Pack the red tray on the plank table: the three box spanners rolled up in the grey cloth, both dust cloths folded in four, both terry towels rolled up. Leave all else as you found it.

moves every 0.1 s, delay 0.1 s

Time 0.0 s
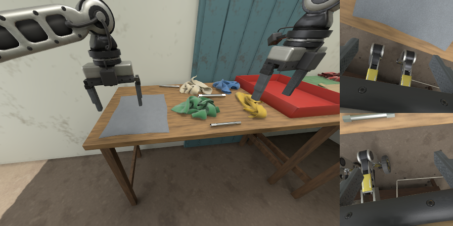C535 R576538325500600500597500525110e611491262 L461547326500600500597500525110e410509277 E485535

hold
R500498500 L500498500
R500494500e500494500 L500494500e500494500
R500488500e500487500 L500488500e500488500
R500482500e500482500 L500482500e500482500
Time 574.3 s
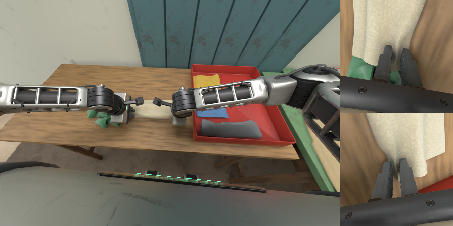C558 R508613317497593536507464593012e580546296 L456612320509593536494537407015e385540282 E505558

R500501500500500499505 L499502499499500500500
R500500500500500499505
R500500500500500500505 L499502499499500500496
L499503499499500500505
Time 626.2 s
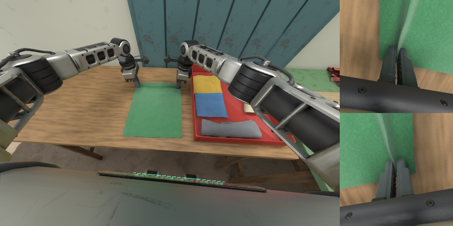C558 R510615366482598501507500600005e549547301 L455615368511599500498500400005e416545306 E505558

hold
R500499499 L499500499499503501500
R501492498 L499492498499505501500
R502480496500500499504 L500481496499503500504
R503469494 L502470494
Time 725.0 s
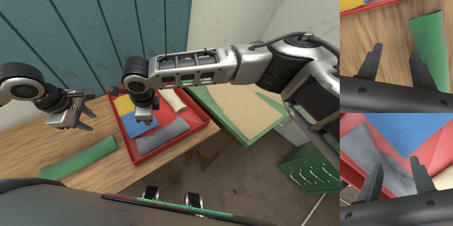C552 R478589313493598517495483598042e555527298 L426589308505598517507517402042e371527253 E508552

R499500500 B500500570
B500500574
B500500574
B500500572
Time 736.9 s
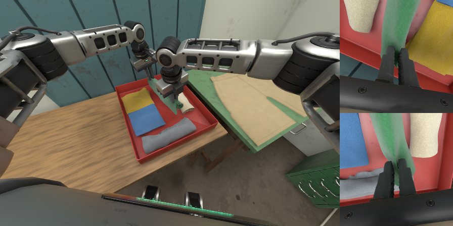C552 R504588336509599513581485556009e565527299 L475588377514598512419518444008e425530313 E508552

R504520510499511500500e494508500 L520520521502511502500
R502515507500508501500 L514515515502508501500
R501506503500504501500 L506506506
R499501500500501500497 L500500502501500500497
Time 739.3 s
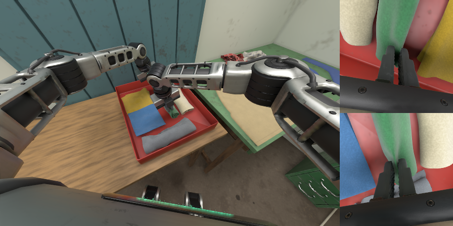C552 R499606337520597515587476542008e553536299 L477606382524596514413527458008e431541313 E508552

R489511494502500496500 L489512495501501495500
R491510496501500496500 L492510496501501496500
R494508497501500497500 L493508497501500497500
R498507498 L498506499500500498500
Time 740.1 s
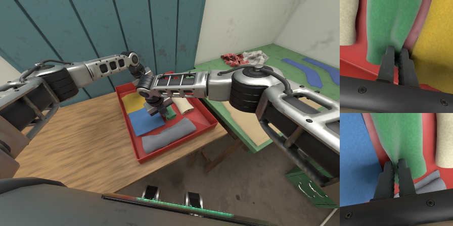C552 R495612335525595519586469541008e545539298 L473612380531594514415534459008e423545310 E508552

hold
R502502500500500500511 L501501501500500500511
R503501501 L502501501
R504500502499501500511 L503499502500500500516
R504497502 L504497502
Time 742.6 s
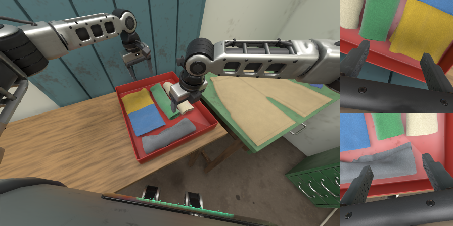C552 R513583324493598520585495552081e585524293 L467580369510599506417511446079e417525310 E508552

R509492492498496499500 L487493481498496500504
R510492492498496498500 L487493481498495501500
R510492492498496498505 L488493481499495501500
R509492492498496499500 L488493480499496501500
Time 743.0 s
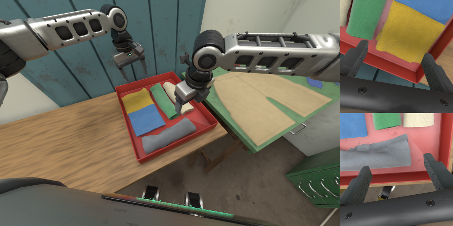C552 R516579320494598517582495558086e589522291 L461576361508600505421510440083e409524306 E508552

R509493492498496499500 L488494480499496501505
R510493492498496499500 L488494480499495501500
R510493492498496499504 L487495480499495501500
R510493491498496499500 L487495481499496501500
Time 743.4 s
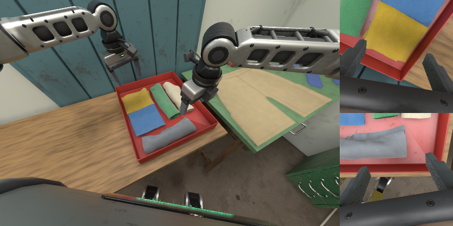C552 R521576317494599514578496563090e592521289 L456574353507600505425508435088e401523301 E508552

R510493491499496499500 L488495481498496501504
R510494491498497499500 L488495480498496500500e486494487
R511494492498496499505 L488495480499495500500e484496485
R511494492498496498500 L487495480499495501500e485498485
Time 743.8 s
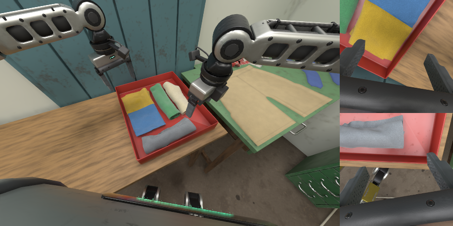C552 R525573313495599511574496567095e596519286 L451571345506600504429507430092e394521296 E508552

R510494491498496498500 L487495480499496501504
R510495491498496499500 L487496480499496501500
R511494491498496499504 L487495480499495501503
R511494491498496499500 L488496480499495501500
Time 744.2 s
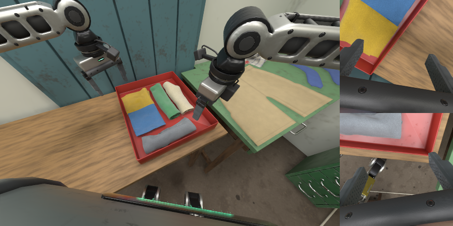C552 R529570309496600508570497571099e600518284 L445569336504600503434505425099e388521289 E508552

R510495491498496499500 L488496480499496501500
R511495491498496499500 L487496480499496501500
R511495491498497499504 L487496480499495501504
R511495491499497499500 L487497480498495501500
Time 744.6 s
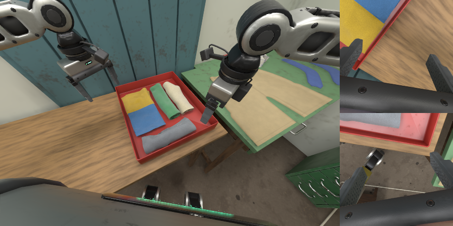C552 R533568306497600506566498575099e604518280 L440568329503600503438504421099e383521282 E508552

R511496491499496499503e507496492 L487497480498496501500
R511496491498496498500e508495492 L487497480499496500500
R511496491498496498500 L487497480499496501505
R511497490498496499500 L487497480499495501500
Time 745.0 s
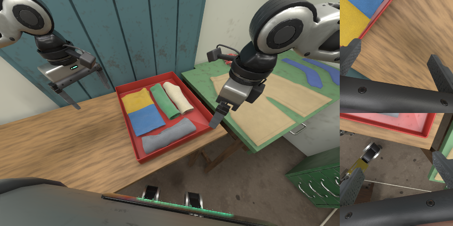C552 R539566302499600503561498579106e607516277 L434566319502600501444502417108e378522275 E508552

R511497490498496499504 L487497480499495501500
R511498490498496499500 L487498480499496501500
R510498491498496499500 L487499482499496501500
R506499495 L492499489
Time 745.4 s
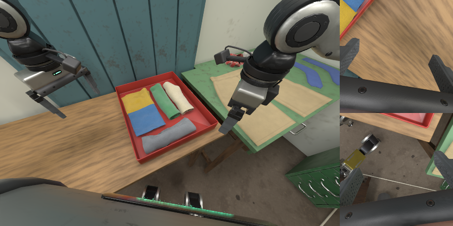C552 R543565297500600501556500583110e611516273 L428565310500600500450500413108e374523266 E508552

hold
L500500500
R500500500
hold
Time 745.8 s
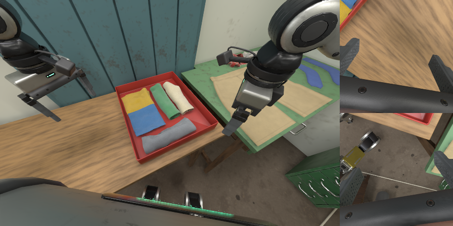C552 R544565297500600500555500583110e612516272 L427565309500600500451500413108e373524263 E508552

hold
hold
hold
hold
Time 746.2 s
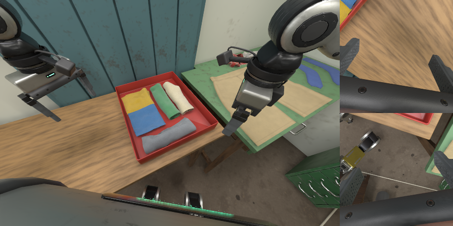C552 R544565297500600500555500583110e612516272 L427565309500600500451500413108e373524263 E508552

hold
hold
hold
hold
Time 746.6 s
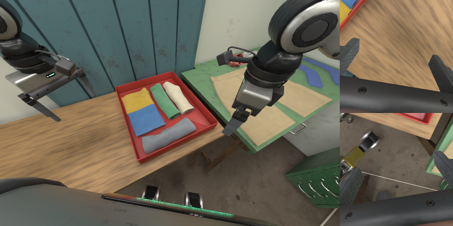C552 R544565297500600500555500583110e612516272 L427565309500600500451500413108e373524263 E508552

done
